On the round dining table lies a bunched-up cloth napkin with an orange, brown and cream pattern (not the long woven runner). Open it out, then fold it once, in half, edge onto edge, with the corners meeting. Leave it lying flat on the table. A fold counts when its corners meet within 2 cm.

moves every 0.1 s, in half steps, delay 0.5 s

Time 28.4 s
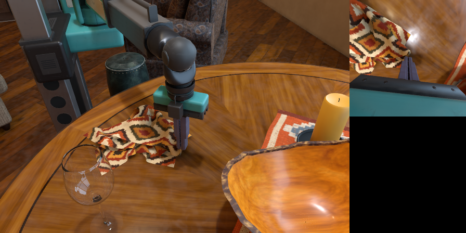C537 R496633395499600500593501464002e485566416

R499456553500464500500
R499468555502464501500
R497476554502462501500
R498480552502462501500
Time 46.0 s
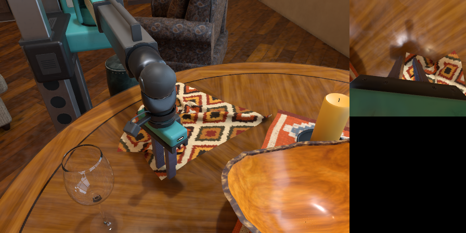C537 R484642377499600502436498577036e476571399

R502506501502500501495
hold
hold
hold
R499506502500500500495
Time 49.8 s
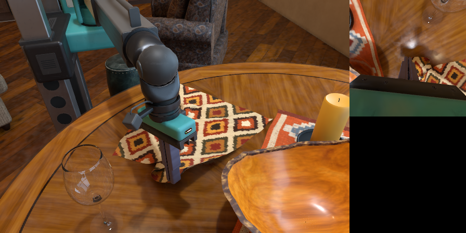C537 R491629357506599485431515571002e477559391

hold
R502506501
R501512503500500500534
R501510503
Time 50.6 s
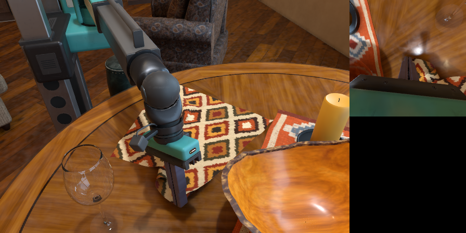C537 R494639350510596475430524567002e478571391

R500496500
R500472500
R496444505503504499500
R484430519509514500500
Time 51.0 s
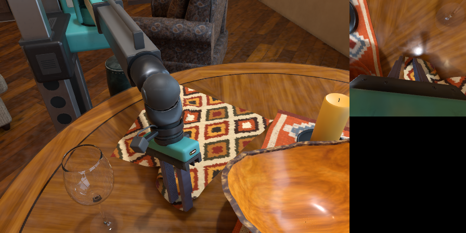C537 R494640351510596475430524567036e478572391

R474434532513524500500
R467456537518532500500
R463478540518534500500
R463494540517534501500
R464498543517534501500
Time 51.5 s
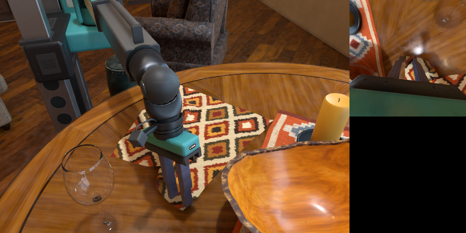C537 R493634351510596476430524568036e477567391

R463498542516536503500
R462500544514536502500
R461500546512536503500
R461500546510538502500
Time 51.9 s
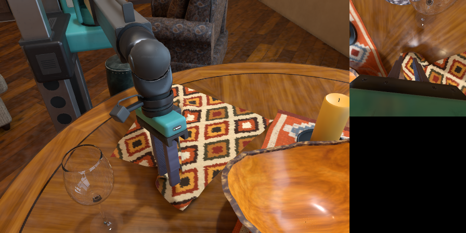C537 R487624359506599485447516583036e474557392

R461500546505538503500
R461500546504538502500
R457502548502538501500
R456508550502538501500
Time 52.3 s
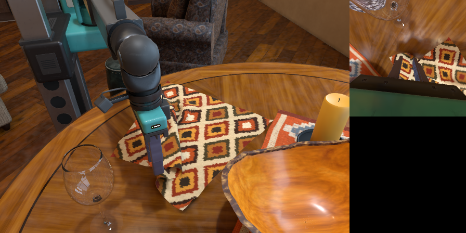C537 R479624368502600495470506595036e469556395

R451524557502536501500
R450536558500532500500
R457542548500520500500
R471540533
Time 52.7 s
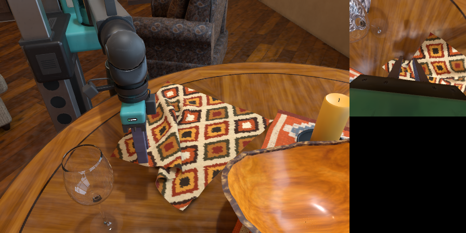C537 R470624378500600499498501600036e462556402

R486526516
hold
hold
hold
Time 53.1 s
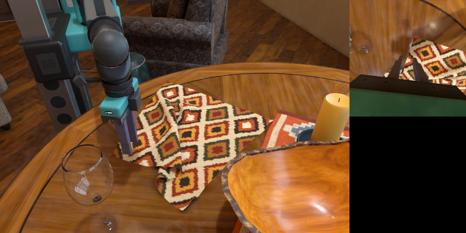C537 R460628389500600499524501597036e453560414

R482512505503502499500
R464526510505502498500
R462536511
R470538508503500499500
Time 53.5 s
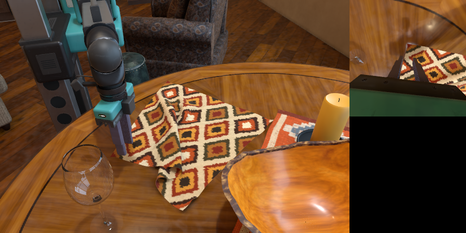C537 R456634394500600499528500596036e449565418

R485534504
R493528501
R497516501
hold
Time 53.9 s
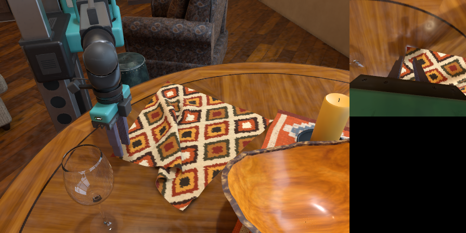C537 R452637395501600501528498596036e446567418

hold
R500508500
R500508500500500500495
hold
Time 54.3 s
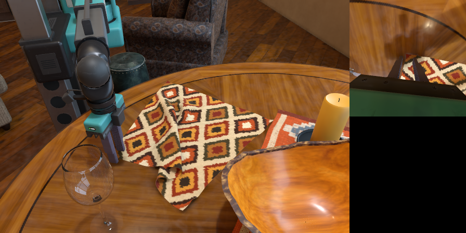C537 R448644396501600503528497596036e442573418

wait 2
R498508499499500502495
hold
R500508500500500500495
hold
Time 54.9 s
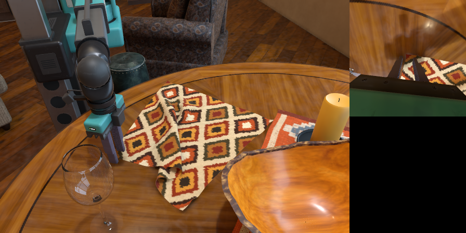C537 R448644396501600502528497596036e442573418

R499508497500500500495
hold
R499508497498500499495
hold
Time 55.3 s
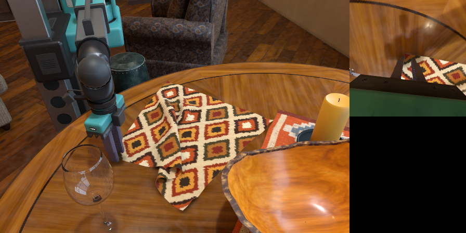C537 R448644396501600503528497596021e442573418

R501508498499500502497
hold
R501508498500500500497
hold
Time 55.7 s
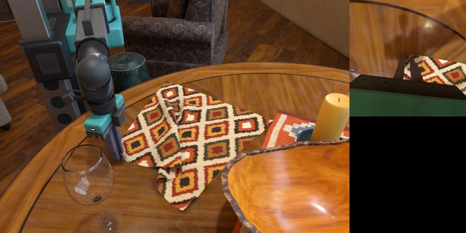C537 R448644396501600503528497596012e442573418

R498508499498500499497
hold
hold
hold
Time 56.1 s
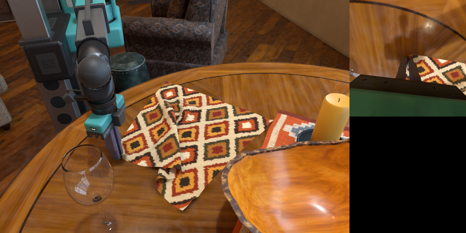C537 R448644396501600503528497596004e442573418

R493482506499502502500
R486450511496506503505
R477418520497510501500
R468406527497516501500
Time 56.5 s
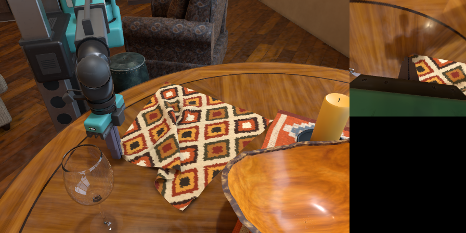C537 R448644396501600502528498596002e442573418

R454418536500522500500
R442440543500526500500
R430484546502530501500
R421528545502532501500
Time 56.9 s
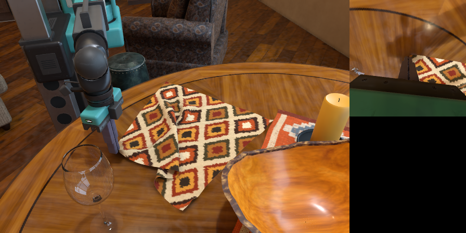C537 R446637397500600501531499595002e441569420

R425560538502530501500
R437572530500526500500
R452566522499520502500
R466550515499514502500
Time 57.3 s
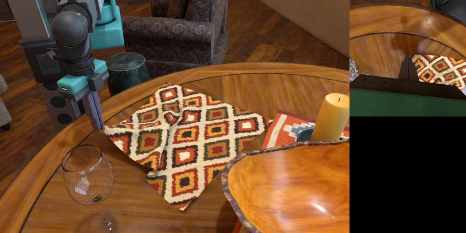C537 R436621405501600499547500588002e433555429

R483526508
R495510502
hold
hold
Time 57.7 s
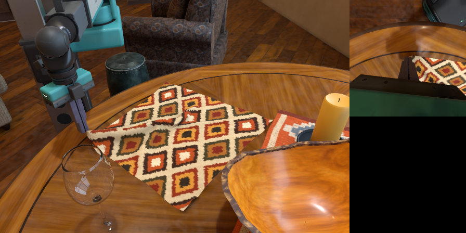C537 R421634413501600500564499577002e419563437

R509476513500498500500
R521452525500496500500
R533430538500494500500
R539418545502492501500
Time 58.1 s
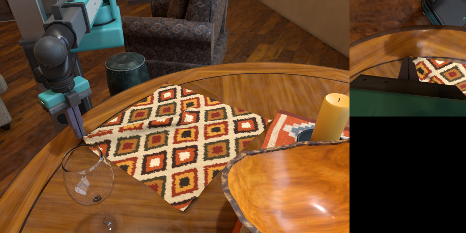C537 R418639414500600500567500574002e416569439

R540414547502492501500
R543416549500490500500
R549426556501490498500
R555438566503488499500
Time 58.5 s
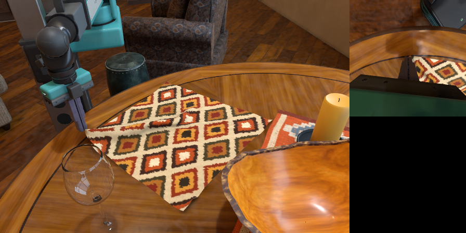C537 R420632418500600500566500575002e417565442

R563458574503488499500
R567478578502486501500
R570492582502486501500
R572498582504486500500
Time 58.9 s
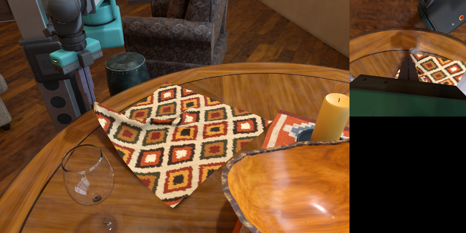C537 R429614428500600499560501580002e425550451

R572500582508484502500
R572500582510484502500
R570506582511486505500
R568516581513486506500
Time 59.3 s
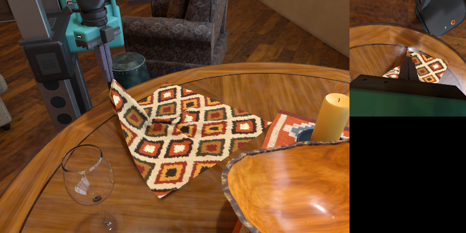C537 R443606444499600500552501585002e435543465

R566534575514486507500
R562552571514488507500
R552568562514490507500
R545578554512490508500
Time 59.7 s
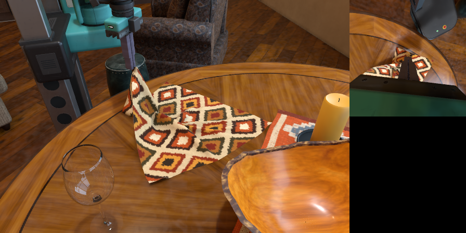C537 R458606461497600504543497590002e448543479

R542582546510490507500
R539580543506492505500
R529568533505494503500
R520550523
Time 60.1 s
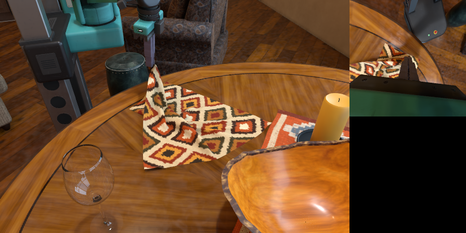C537 R471615477490599513534491593002e463549487

R510526511
R505508504500500500500
hold
hold
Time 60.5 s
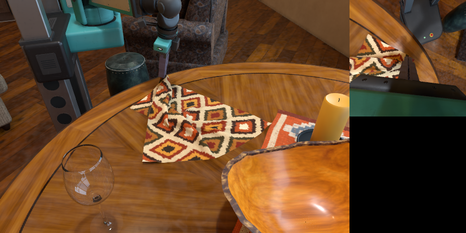C537 R480632487483597519529487595002e475564492

hold
hold
hold
hold
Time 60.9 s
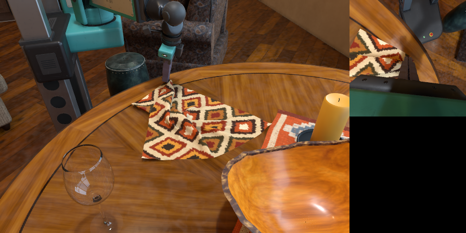C537 R482637489483597519528486595002e477570494

R504506506500498500500
R506512510
R507512512
R508510511501500503534
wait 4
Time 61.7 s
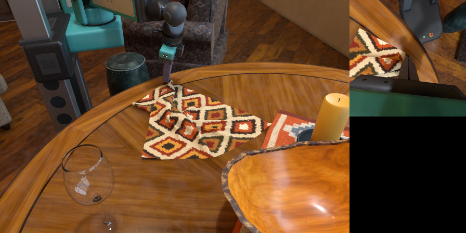C537 R483638490483597519527486595002e478571495

hold
hold
hold
R500496500
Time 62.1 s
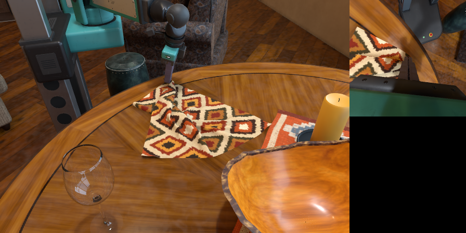C537 R484640492481596519527486595002e479572496

R500472500
R499444493498500499500
R497426470495502496500
R495422445491504491500
R493440417486504487500
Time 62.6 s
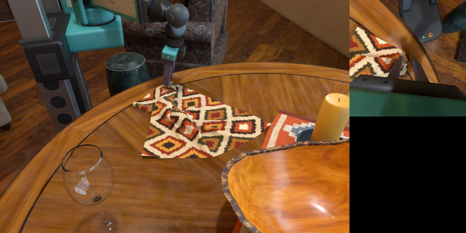C537 R484640492481596520527486595036e479572496

R489462397483506485500
R487480386482512487500
R487490386484518488500
R488496390486526491500
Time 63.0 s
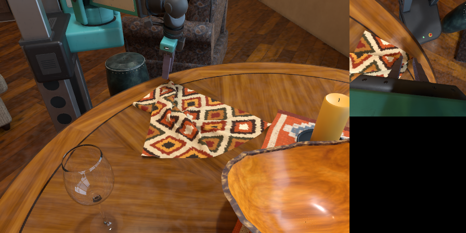C537 R483630489483597518528487595036e478564495

R488498395489532495500
R489500406493536497500
R489502420495538497500
R489504430496538498500
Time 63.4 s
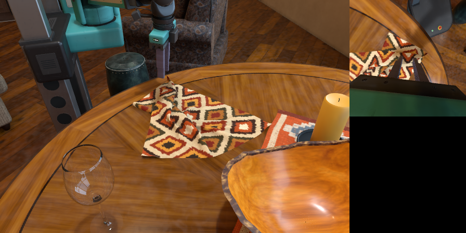C537 R481620469494599508532495594036e471554483

R490504436498538499500
R490504436499538502500
R490502436499538502500
R492504437498538499500
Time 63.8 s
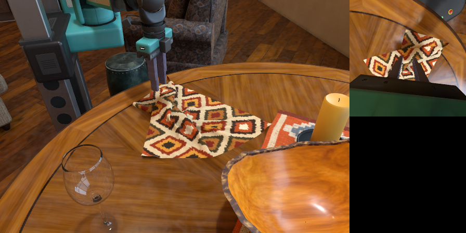C537 R478620447499600502552499585036e467553467

R490504436498538499500
R490504436500538500500
R490504436500538500500
R490504436500538500500
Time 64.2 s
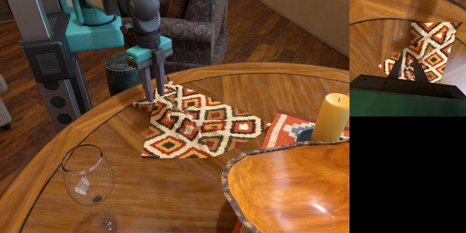C537 R476620432500600501574500567036e465554454

R490504436497538501500
R490508431497538501500
R489516429500538500500
R489530424500536500500
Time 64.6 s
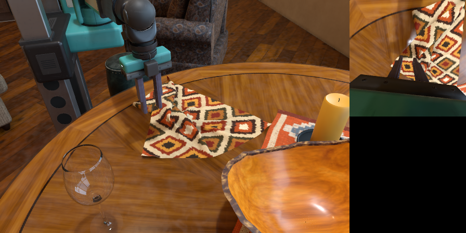C537 R474621419500600501590500544036e464554441

R490544422500530500500
R491548438498518499500
R495542460498508499500
R498526481
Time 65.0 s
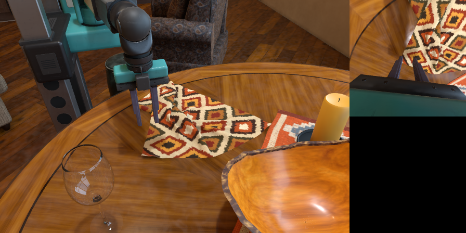C537 R472622405500600500599500516036e463555428

hold
hold
hold
hold
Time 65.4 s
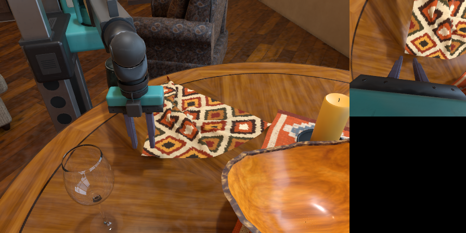C537 R470631389500600501600500495036e461562412

R497512521
R493524543499500497500
R493534548
R495536539499500497500
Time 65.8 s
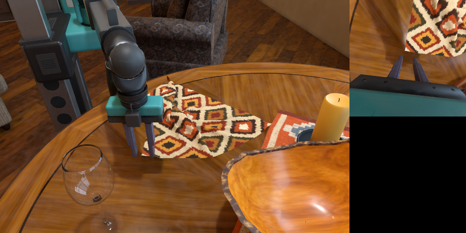C537 R469634387500600500600500494036e461565410

R499534522
R498530508
R499518502
R500506500
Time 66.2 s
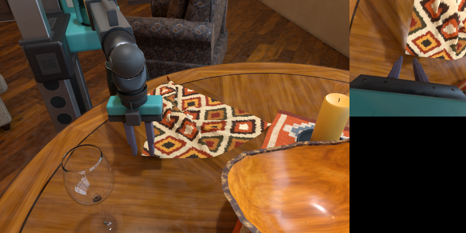C537 R469636391501600500600499494036e460567415

hold
hold
hold
R500506500502500501495
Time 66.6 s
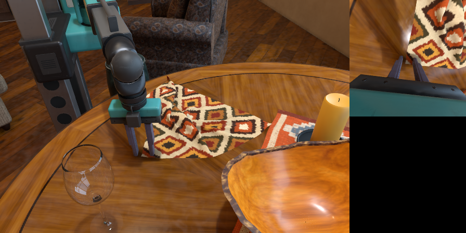C537 R468644397502600499600498494036e458573421

hold
R500506500500500500500
hold
R498506499500500500495
hold
R500506500502500501495
